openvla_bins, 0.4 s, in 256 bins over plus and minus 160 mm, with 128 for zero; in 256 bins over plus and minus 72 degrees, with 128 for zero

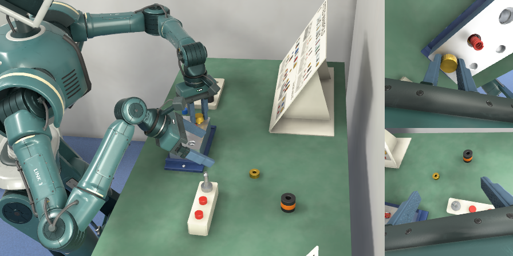R 28 46 1256, 81 40 43, 15 57 -81, 110. L 19 -33 1537, 8 81 58, -91 30 -29, 28. Base. Camera 1799, -8 -81 -58

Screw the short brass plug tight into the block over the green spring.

128 128 128 128 128 128 255 128 128 128 134 193 175 40 128 128 128
